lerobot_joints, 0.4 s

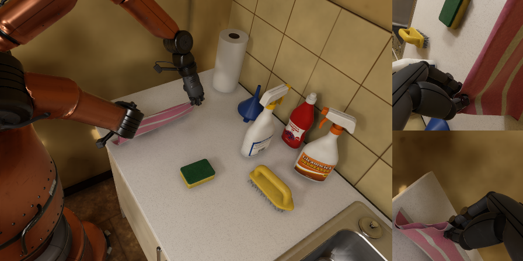R joints -32 68 6 89 -130 -39 37, 328 270 111, 4 33 -94, -68 70 22, 0, tips 12 33 104, 19 41 105, 4 40 106, -11 39 102. L joints 26 41 -11 86 23 29 -107, 507 444 105, 0 36 -93, -67 69 26, 0, tips 12 -36 102, 17 -45 105, 3 -44 104, -10 -41 102. Torso joints 256. Camera 631 -305 768, -9 68 -73, 97 22 8
{"right_j1.pos": -31.9, "right_j2.pos": 67.9, "right_j3.pos": 6.2, "right_j4.pos": 89.1, "right_j5.pos": -129.9, "right_j6.pos": -39.4, "right_j7.pos": 37.1, "right_grip.pos": 0, "right_thumb_x.pos": 12.0, "right_thumb_y.pos": 32.7, "right_thumb_z.pos": 104.1, "right_index_x.pos": 19.0, "right_index_y.pos": 41.1, "right_index_z.pos": 105.2, "right_middle_x.pos": 3.8, "right_middle_y.pos": 39.9, "right_middle_z.pos": 106.4, "right_ring_x.pos": -10.7, "right_ring_y.pos": 38.5, "right_ring_z.pos": 102.3, "left_j1.pos": 26.2, "left_j2.pos": 40.8, "left_j3.pos": -11.1, "left_j4.pos": 85.8, "left_j5.pos": 22.9, "left_j6.pos": 29.2, "left_j7.pos": -107.4, "left_grip.pos": 0, "left_thumb_x.pos": 12.0, "left_thumb_y.pos": -36.0, "left_thumb_z.pos": 102.4, "left_index_x.pos": 17.2, "left_index_y.pos": -45.4, "left_index_z.pos": 104.8, "left_middle_x.pos": 3.4, "left_middle_y.pos": -44.3, "left_middle_z.pos": 103.7, "left_ring_x.pos": -10.4, "left_ring_y.pos": -40.5, "left_ring_z.pos": 102.4, "t1.pos": 256.1}

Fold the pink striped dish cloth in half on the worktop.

{"right_j1.pos": -20.3, "right_j2.pos": 78.0, "right_j3.pos": 5.4, "right_j4.pos": 79.1, "right_j5.pos": -131.0, "right_j6.pos": -50.5, "right_j7.pos": 29.7, "right_grip.pos": 0, "right_thumb_x.pos": 16.0, "right_thumb_y.pos": 59.6, "right_thumb_z.pos": 90.9, "right_index_x.pos": 15.0, "right_index_y.pos": 23.5, "right_index_z.pos": 96.5, "right_middle_x.pos": 4.2, "right_middle_y.pos": 29.9, "right_middle_z.pos": 100.5, "right_ring_x.pos": -10.5, "right_ring_y.pos": 38.0, "right_ring_z.pos": 102.0, "left_j1.pos": 9.0, "left_j2.pos": 56.3, "left_j3.pos": -26.3, "left_j4.pos": 75.0, "left_j5.pos": 14.8, "left_j6.pos": 29.7, "left_j7.pos": -88.1, "left_grip.pos": 0, "left_thumb_x.pos": 16.3, "left_thumb_y.pos": -56.8, "left_thumb_z.pos": 91.4, "left_index_x.pos": 16.4, "left_index_y.pos": -30.6, "left_index_z.pos": 98.0, "left_middle_x.pos": 3.8, "left_middle_y.pos": -39.1, "left_middle_z.pos": 101.0, "left_ring_x.pos": -10.4, "left_ring_y.pos": -40.9, "left_ring_z.pos": 102.4, "t1.pos": 255.9}
